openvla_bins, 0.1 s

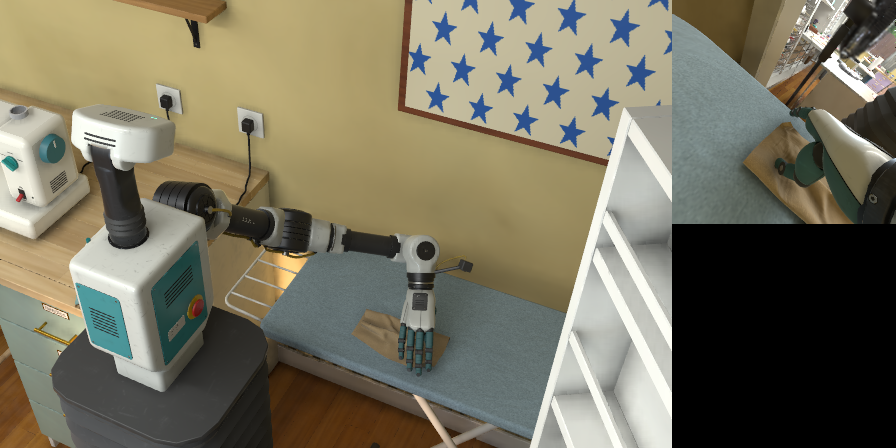R 213 280 1908, 12 81 57, -19 59 -79, 91, tips 12 31 121, 24 128 112, 4 147 108, -17 140 103, -36 120 88. Camera 1490, 1 -76 -65

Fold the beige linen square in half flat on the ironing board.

129 127 129 128 128 128 250 128 128 128 128 128 128 128 128 128 128 128 128 128 128 128
